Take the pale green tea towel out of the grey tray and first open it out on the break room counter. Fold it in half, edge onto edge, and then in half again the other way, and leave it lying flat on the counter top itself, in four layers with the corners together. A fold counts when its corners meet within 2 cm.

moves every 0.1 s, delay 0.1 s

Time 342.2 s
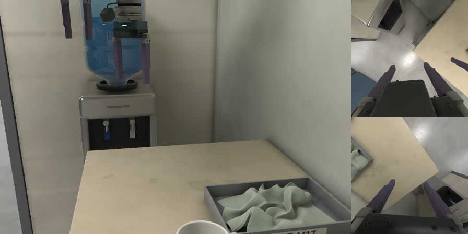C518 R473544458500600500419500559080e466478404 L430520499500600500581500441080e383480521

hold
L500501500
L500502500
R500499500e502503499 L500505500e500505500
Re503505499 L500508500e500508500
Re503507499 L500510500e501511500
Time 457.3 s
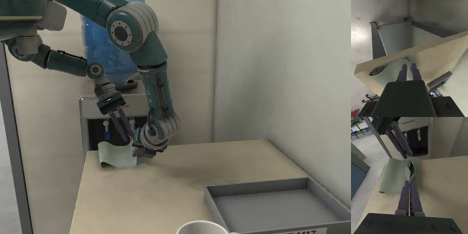C518 R472598466464560571593532520003e479509415 L465597493547582467588457519013e386526507

R500502498498500505500e501503509 L502497502500500498510
R500502499497500507500e501505512 L501496502500500498500
R500502499497500508500e500507513 L500495502501500498511
R500502498497500509500 L499494502
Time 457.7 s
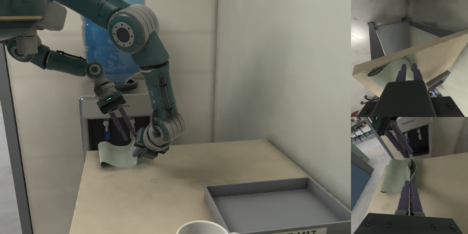C518 R473598466459559570590540519003e479511418 L465596494549581467587455518024e384526508

R500501499497500511500 L498493503500500499500
R500502499497500511500 L498491504
R500502499497500510500 L497489504500500499500
R500502499497500509500 L496487504
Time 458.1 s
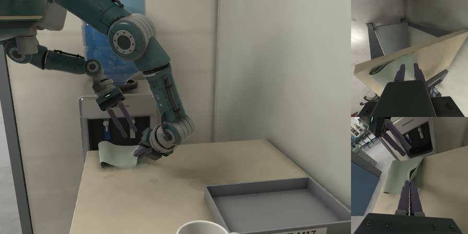C518 R473598465451554568583552518003e477517424 L465593495550580468587453518024e381528511

R499501499498500509500 L494486504500500499505
R498501499499500506500e477527512 L492484504500500499500
R497501500499500503500e482519508 L491484503500500499500
Re491509503 L495489502
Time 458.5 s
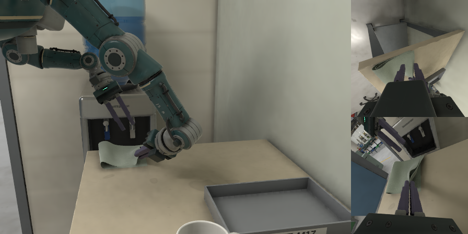C518 R473598465446551567578561517003e469526428 L462586497551580468586452518028e376529514

L498496501500501499497
hold
L500500500500500500500
hold
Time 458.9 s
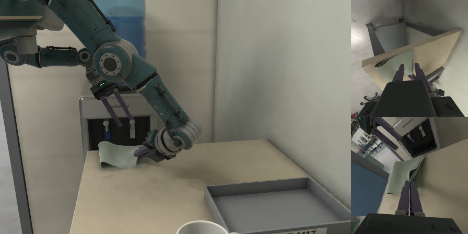C518 R473598465446551567577561517003e468527429 L461585497552579468586451518029e375530515

hold
hold
hold
R500501499500500500514e507494497
R500500499500500499511e513488494 Le500499504
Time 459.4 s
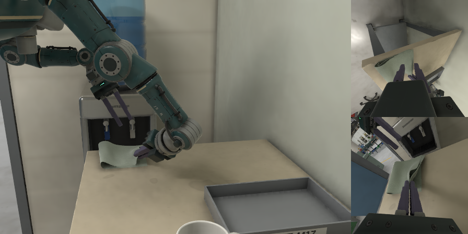C518 R473598465446551567577561517003e469526428 L461585497552579468586452518026e375530515

R500499498e514486493
R500499498500500498515e511487494
R501499497500500498500e510489494
R503497495501500497504e509488493
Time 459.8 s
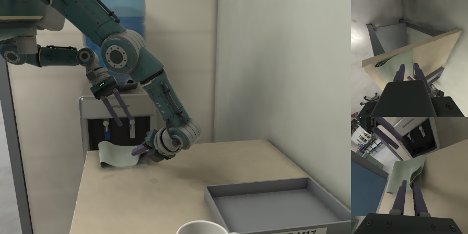C518 R473598464447552567579559517018e474521426 L461585497552580468586452518026e375529516

R503496493501500497500
R503496491501500496500
R503495490501500495500
R502494489501500494504
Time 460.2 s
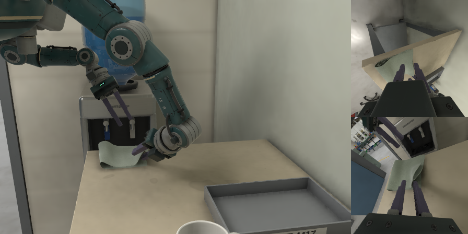C518 R474596461450554568582555517020e477516422 L461585497552580468586452518026e375529516

R502492488501500493500
R502490487502500492503
R501488488502500491500
R499488489502500491503
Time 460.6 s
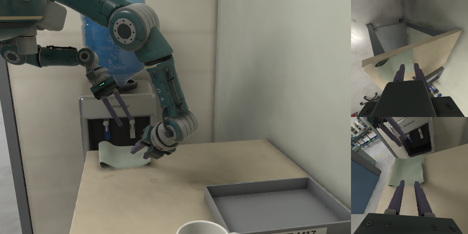C518 R475593456456557569587545518027e480507414 L461585497552579468586452518026e375529516

R498486491502500491500
R497485492502500491500
R497489495502499494500
hold
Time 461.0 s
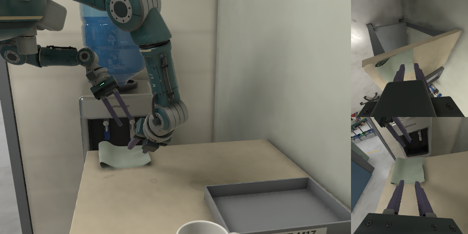C518 R474587453463561570592534519030e481498407 L461585497552579468586452518026e375529516

hold
hold
R499499501497503501506 L496499502500500499504
R497497503495506501500 L491499503500501499509
R496495505494508501500 L487499505500501499500
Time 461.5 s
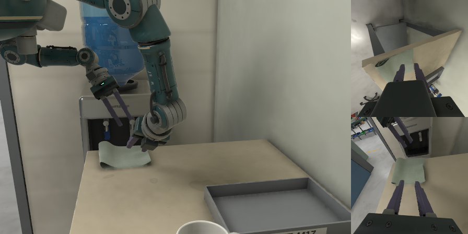C518 R474587453464562570592535517030e480496405 L461584497552579468585451518026e373530517

R495495506493509502506 L486498506500501498514
R495495506493511502500 L484497507501500498500
R494496507492511502504 L482497507501501498514
R494496507491512502500 L482496508500501498500
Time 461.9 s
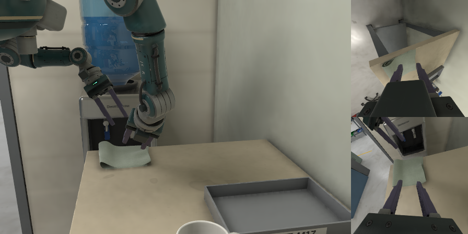C518 R472585455472568568593537501043e479491401 L454583500554578468584449517044e366532519

R494496508491513502505 L481496509500501497506
R493497507490513502500 L480496508500501497500
R492498507491512502500 L480496507
R494499505494508501500 L487497505500501499500
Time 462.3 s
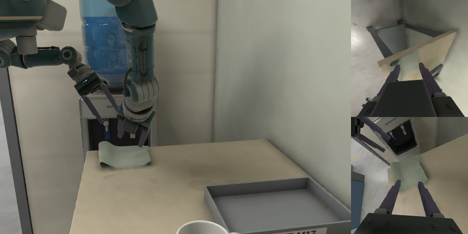C518 R469584458482576562590539480048e478487398 L447582503556576468583446515053e356532522

R497500501
hold
R500500501500500500500
R500500500
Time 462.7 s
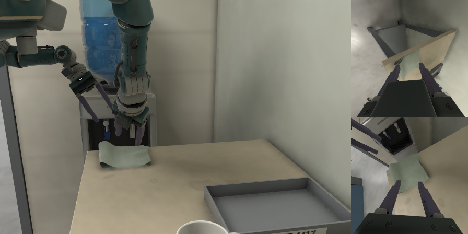C518 R468584459484578560589538474048e478487398 L444581504556576467582445515053e355532523

hold
hold
hold
hold
Re501500501
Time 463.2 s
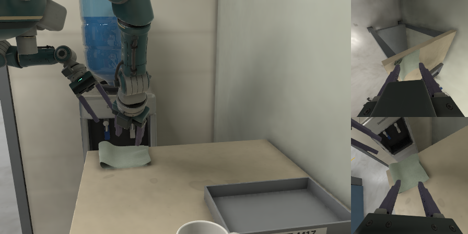C518 R468584459484578560588538473048e478487398 L444581504556576467582445515053e355532523

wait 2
Re500500500
Re500500500
Re500500500
Re500500500
Re500500500
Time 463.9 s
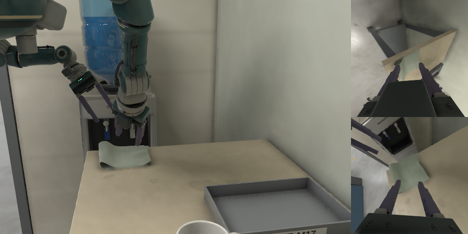C518 R468584459484578560588538474048e478487398 L444581504556576467582445515053e355532523

Re500500500
Re500500500
Re500500500
Re500500500
Re500500500
Re500500500
Re510494516
Re512492519
Re515491524
Re518489530
R500500501500501500504e520488534 L499500501500500500507
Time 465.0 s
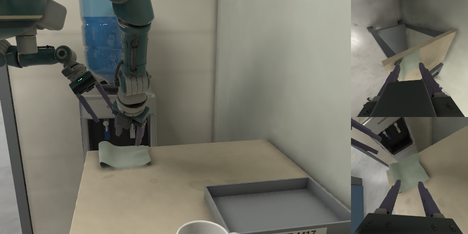C518 R468584459484578560588538474048e478487398 L444581504556576467582445515053e355532523

R501500502498504500500e501499501 L496499502500500499500
R497500502496506501500e500499500 L492498503
R495498504495507501500e500499500 L490498503501500499500
R494499504495506501500e501500501 L490499504501500499500
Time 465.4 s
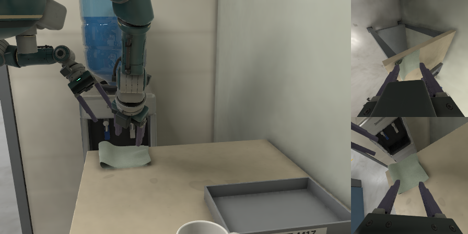C518 R468584460486580559586538468052e478487398 L442581505557575467582444515060e352532524

R495500502496505500500e514491522 L493499503
hold
Re509494514 Le499501502
Re506498505 Le499510505
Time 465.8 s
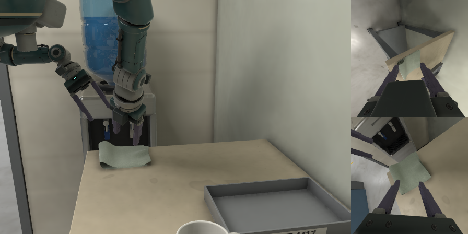C518 R466583461487581557584540463052e479486401 L440580506558575468581444514060e350528523

Re502498500 Le498514507
Le499507506
Re500498499
Re495502492
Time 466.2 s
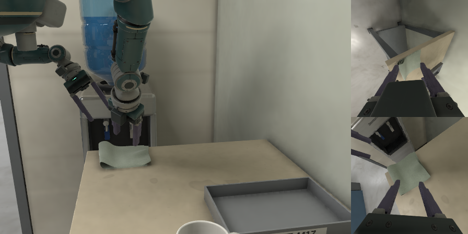C518 R466585461489582556584537461052e478488399 L440581506558575468581444514060e350532524

R499495501e499497497
Re501499501
Re500500500
R500500500500500500505e500500500 L500500500500500499506
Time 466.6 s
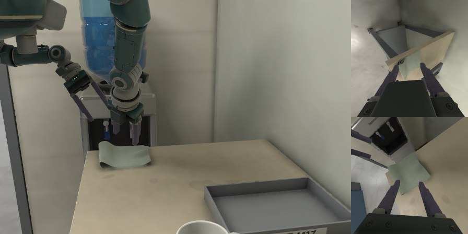C518 R466584461489582556584538462052e478487398 L440580506558575468581444514060e350531524

R500499503499502500500e501501501 L497499501
R498499504497505501500e501501502 L494498502500501499500
R496500504495507501500e504500505 L492498503
R495501503494507501500e502502504 L491499504500501499500
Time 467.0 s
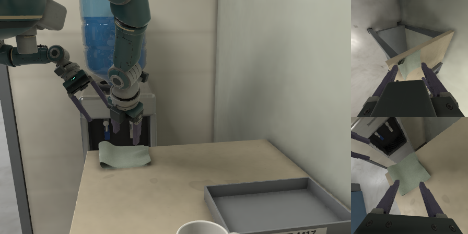C518 R466583462491584554582537457057e478487399 L439580506558574468581443514066e348531525

R494501504493509501504e503504505 L489498505500500498506
R492502506491512502500e504507510 L486497506500500498500
R490502508489514503504e506510515 L483496507500501498505
R488504508489515503500e505516515 L484496507500501498500
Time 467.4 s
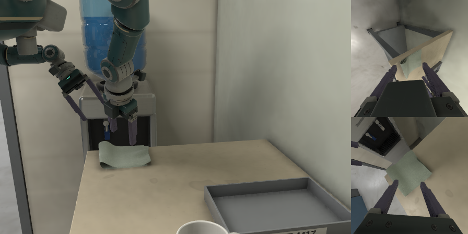C518 R463584464496589546574533442065e480490403 L434579509560573468579441513076e341530526

R487505507489515503503e500524511 L485497506500501498503
R488506508489516503500e466560480 L488498505
R488507509488516503503e455572479 L490499504501501499500
R490509506486519503500 L495499502
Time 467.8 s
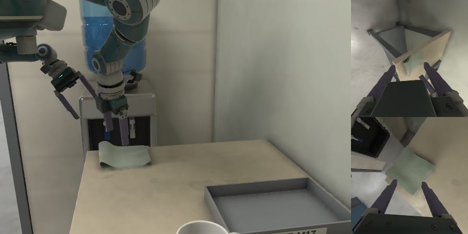C518 R458586468498594535564528429071e479501406 L428578511561572467578439512080e336528527

R491512500483525504503
R492514494481527504500
R490513497484521503500
R492510507490513501500
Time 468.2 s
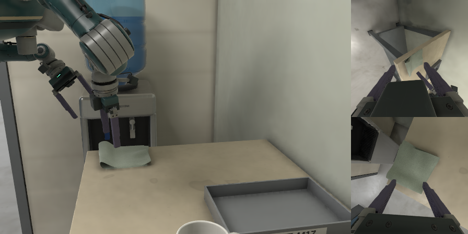C518 R453590470500599517542515411074e464524408 L427578511561572467578439511080e335528527

R492509508492511501504
R491508507492511501500
R492508506493510501500
R493508505494508501500
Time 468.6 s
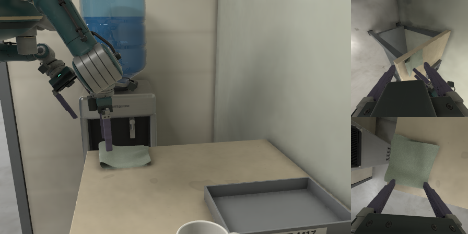C518 R449593473500600505527505404078e460531416 L427578511561572467578439511080e335528527

R495506504495506501500
R497503503
hold
hold
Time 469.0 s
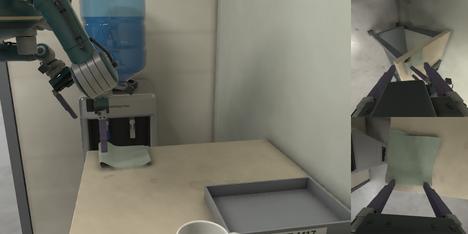C518 R448595474499600499521500402078e458533420 L427578511561572467578439511080e335528527

hold
R500503500
R500505499
R500506499
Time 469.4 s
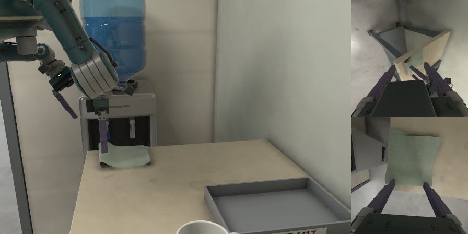C518 R448596474499600500521500402078e458533420 L427578511561572467578439511080e335528527

R499505499500501500500
R498505500
R497504500500501500500
R497504500500501500500
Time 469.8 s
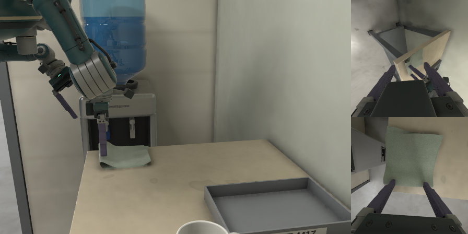C518 R447598474499600500520500402078e457533420 L427578511561572467578439511080e335528527

R497504499500502500500
R497504499
R497503499500501500500
R497503500500501500500
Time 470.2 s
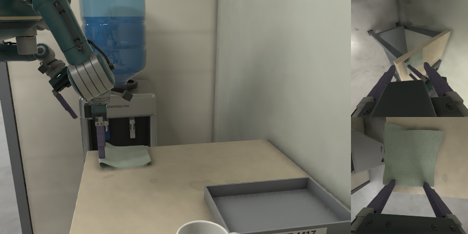C518 R446600474499600500518500402078e456534419 L427578511561572467578439511080e335528527

R497503500
R497504499500501500500
R498504499500502500500
R498504499
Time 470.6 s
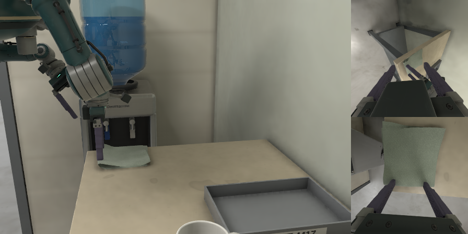C518 R445601473499600500516500401078e455534419 L427578511561572467578439511080e335528527

R499504500
R498504499500501500500
R498503500
R498503500
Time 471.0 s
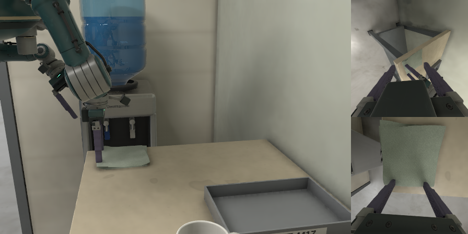C518 R444603473499600499515500401078e454535419 L427578511561572467578439511080e335528527

R499503500
R500503500
R500503500
hold
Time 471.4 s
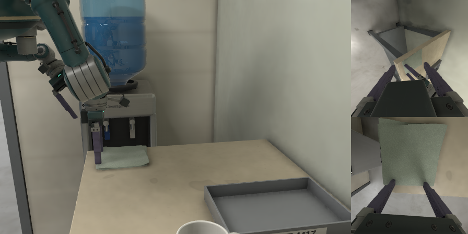C518 R444604473499600500514500401078e454535419 L427578511561572467578439511080e335528527

hold
R500502500
hold
R499503500
hold
R500503499500501500500
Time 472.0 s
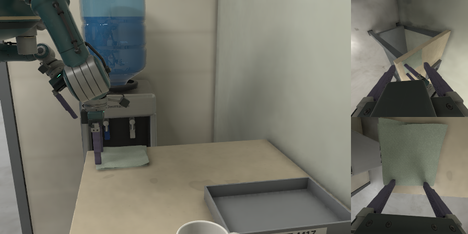C518 R444604473500600500514500401078e454535420 L427578511561572467578439511080e335528527

R500503498
R500503497
R500503496500501500500
R501503494
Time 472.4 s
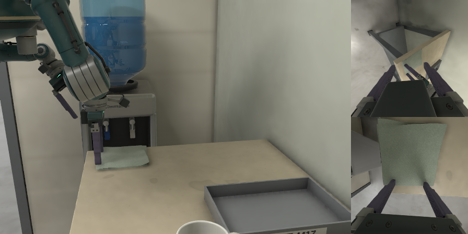C518 R444604473500600500513500401078e454535419 L427578511561572467578439511080e335528527

R501503493500501500500
R501503493500501500500
R501503493500502500500
R501503494
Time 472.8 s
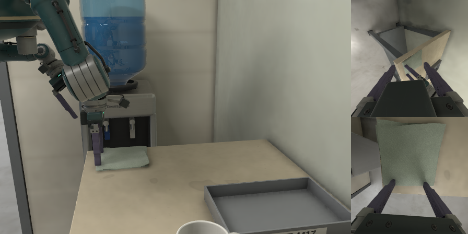C518 R444604471500600500512500401078e454534417 L427578511561572467578439511080e335528527

R500503495
R500503496
hold
hold
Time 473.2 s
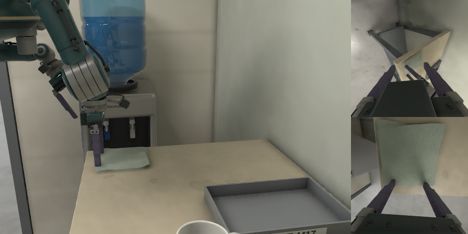C518 R445604470500600500511500401078e454534416 L427578511561572467578439511080e335528527

hold
R499502498
R499501498
R499499498
R500497499
R500495499
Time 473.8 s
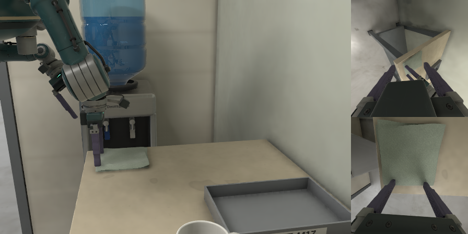C518 R445603470500600500511500401078e454534416 L427578511561572467578439511080e335528527

R501492500
R501490500
R501488500
R500487500
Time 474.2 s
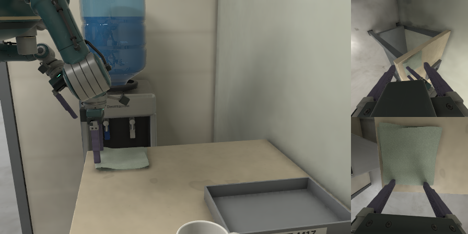C518 R445600470500600500511500401078e455533416 L427578511561572467578439511080e335528527

R500486500
R500486500e499500500
R500488501
R499493500
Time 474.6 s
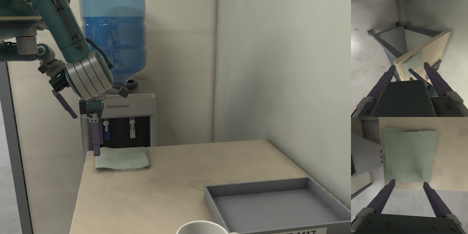C518 R445594470500600500511500401078e456533415 L427578511561572467578439511080e335528527

hold
hold
hold
R500499500 L500498500
R500494500e500494501 L500494500e500494499
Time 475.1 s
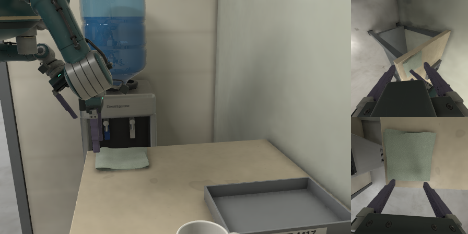C518 R445593470500600500511500401078e456533415 L427578511561572467578439511080e335528527

R500487500e500487501 L500487500e500487499
R500480500e500480501 L500481500e500480499
R500475500e501477501 L500475500e499477501
R501471500e502476501 L500471500e499476501
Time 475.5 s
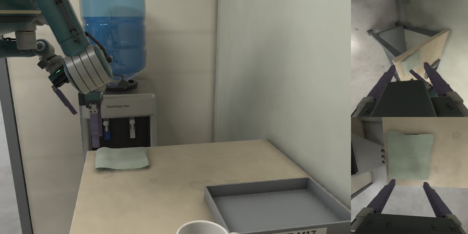C518 R445587470500600500511500401078e456526415 L427572511561572467578439511080e335521527

R501474500e501477501 L500474500e499477501
R500477500e500478501 L500477500e500478500
R500479500e500478501 L500479500e500478500
R500478500e500478501 L500478500e500477500
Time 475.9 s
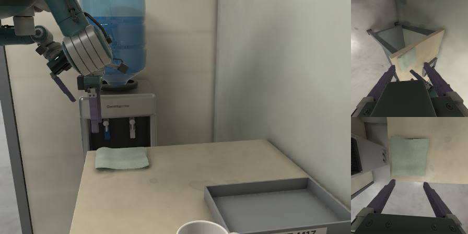C518 R445577470500600500511500401078e456517416 L427561511561572467578439511080e335512528

R500478500e500478500 L500478500e500478500
R500478500e499478500 L500478500e500478500
R500479500e499478500 L500479500e500478499
R500479500e500478501 L500479500e500478500
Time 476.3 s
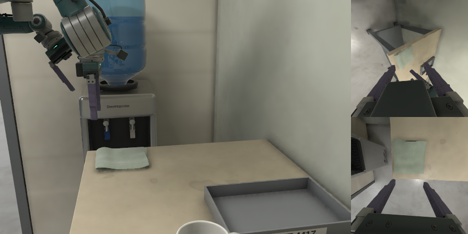C518 R445568470500600500511500401078e456508415 L427552511561572467578439511080e335503528

R499479500e500478501 L500479500e500478500
R500479500e500478500 L500478500e500478500
R500480500e499478500 L500480500e500478499
R500484500e499478500 L500484500e500479498
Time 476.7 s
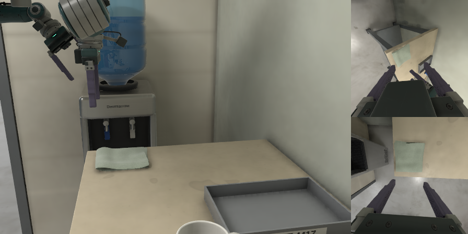C518 R445559470500600500511500401078e456499416 L427543511561572467578439511080e335494528

R500490500e499485500 L500490500e500485499
hold
hold
hold
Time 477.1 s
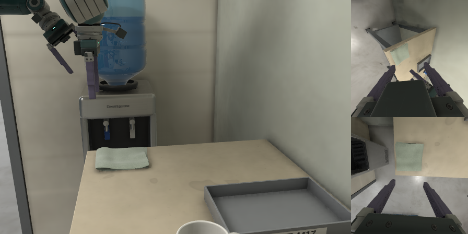C518 R445556470500600500511500401078e456495415 L427540511561572467578439511080e335490527

R500499500
hold
hold
hold
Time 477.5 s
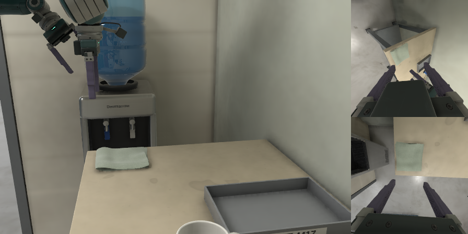C518 R445556470500600500511500401078e456495415 L427540511561572467578439511080e335490527

hold
hold
hold
hold
